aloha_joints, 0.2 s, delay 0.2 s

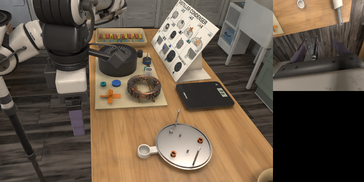R joints -17 109 63 117 61 103 67, 495 -270 299, 0 -1 -100, 9 -100 1, 93. Torso joints 687. Base. Camera 560 -615 632, 12 77 -63, 99 -12 5
[-0.302, 1.898, 1.100, 2.035, 1.056, 1.804, 1.175, 0.85, 0.687, 0.000, 0.000, 0.000]

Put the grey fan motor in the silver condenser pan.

[-0.622, 1.879, 1.082, 2.046, 1.058, 1.831, 1.307, 0.53, 0.687, 0.000, 0.000, 0.000]
